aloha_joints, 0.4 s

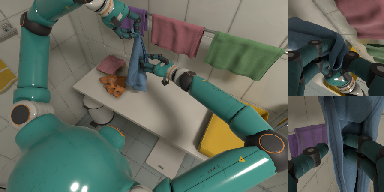R joints 112 61 -92 108 33 11 -19, 495 81 1197, 22 96 -15, -97 22 1, 20, tips 0 -19 146, 12 18 147, -12 18 147. L joints 127 64 -56 103 -86 97 31, 461 104 1337, 63 -16 -76, 55 -60 58, 0, tips 0 4 143, 12 -8 145, -12 -7 145. Torso joints 469. Base. Camera 35 -254 1667, 48 37 -79, 58 -81 -2
[2.217, 1.116, -0.975, 1.796, -1.495, 1.697, 0.535, 0.00, 0.000, 0.004, 0.143, 0.012, -0.008, 0.145, -0.012, -0.007, 0.145, 1.958, 1.072, -1.600, 1.876, 0.579, 0.197, -0.324, 0.16, 0.000, -0.019, 0.146, 0.012, 0.018, 0.147, -0.012, 0.018, 0.147, 0.469, 0.000, 0.000, 0.000]

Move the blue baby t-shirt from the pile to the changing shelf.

[2.217, 1.117, -0.974, 1.796, -1.495, 1.696, 0.535, 0.00, 0.000, -0.005, 0.138, 0.012, 0.002, 0.141, -0.012, 0.001, 0.142, 1.948, 1.059, -1.609, 1.842, 0.569, 0.221, -0.325, 0.04, 0.000, -0.012, 0.143, 0.012, 0.012, 0.145, -0.012, 0.013, 0.145, 0.469, 0.000, 0.000, 0.000]
